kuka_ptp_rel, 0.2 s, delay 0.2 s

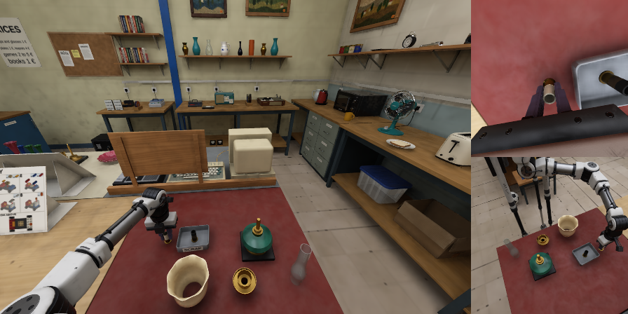R joints -68 82 95 87 -82 -85 -20, 755 230 852, 0 0 -100, 0 -100 0, 20. Torso joints 682. Base. Camera 260 -10 1500, 87 -10 -49, -11 -99 0

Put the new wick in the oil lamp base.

PTP_REL {A1 -0.33, A2 1.46, A3 -1.98, A4 0.60, A5 -1.37, A6 -2.08, A7 0.02}
GRIP(16.8)
